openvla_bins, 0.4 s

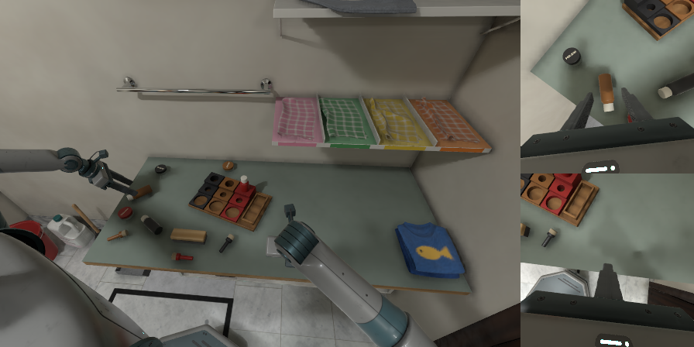R 89 243 726, 6 40 92, 99 5 -9, 0. L -562 62 1043, 41 42 81, 59 56 -58, 68. Base. Camera 834, -3 -71 -71

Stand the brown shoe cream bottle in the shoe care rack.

128 128 128 128 128 128 0 128 131 131 128 128 128 141 128 128 128
